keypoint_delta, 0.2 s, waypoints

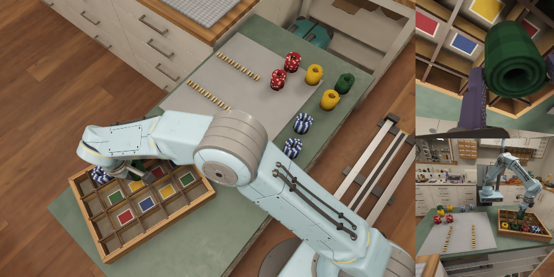R -273 766 276, 0 100 0, 22 0 97, 52. Base. Camera 910, -6 89 44, 100 7 0

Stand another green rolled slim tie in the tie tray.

R459501475500500506497500494 B500500500
